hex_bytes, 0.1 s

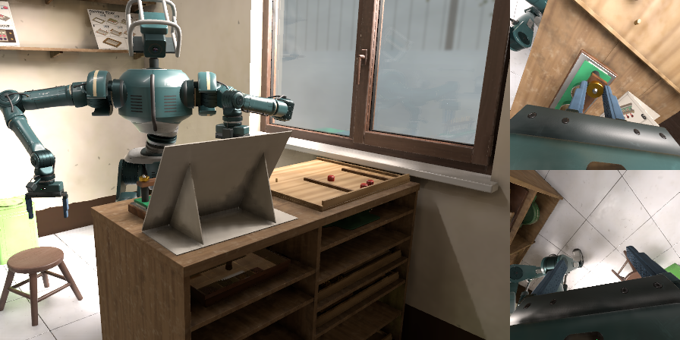R -749 561 1493, 0 100 0, -99 0 -14, 110. L -74 337 1476, -1 100 -1, 90 0 -43, 29. Base. Camera 1244, 0 25 97, 100 -2 0

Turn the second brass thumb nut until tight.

8008008008008008000007FF80080080480D804C2C800800800
